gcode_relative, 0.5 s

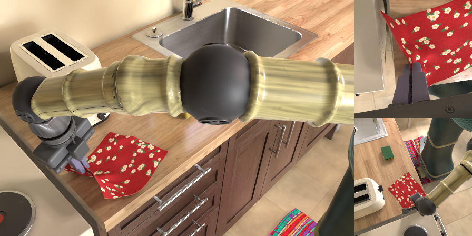R 438 -522 1000, -23 -5 -97, -95 -22 23, 2. Camera 650 -20 1585, -53 -53 -66, -71 70 1

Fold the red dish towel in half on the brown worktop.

G91 G1 X-0.5 Y0.4 Z-1.0 A0.0 B0.0 C0.0 S0.0
